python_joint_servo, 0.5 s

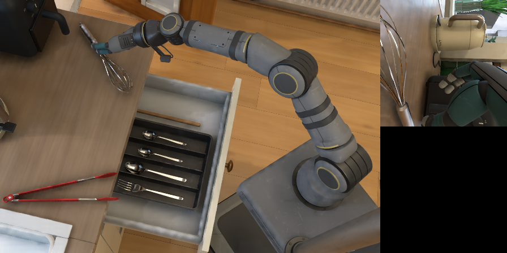R joints -7 50 22 64 53 24 -129, 668 305 251, 68 16 -72, 0 98 22, 50, tips 13 8 105, 18 70 106, 3 71 105. Torso joints 536. Camera 32 542 1249, 29 -27 -92, -54 -84 8
arm.servo_j([-0.116, 0.870, 0.384, 1.111, 0.933, 0.416, -2.254])
arm.gripper.move(0.050)
arm.move_thumb(0.013, 0.008, 0.105)
arm.move_index(0.018, 0.070, 0.106)
arm.move_middle(0.003, 0.071, 0.105)
torso.move(0.536)

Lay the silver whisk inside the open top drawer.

arm.servo_j([-0.115, 0.906, 0.390, 1.068, 0.924, 0.430, -2.281])
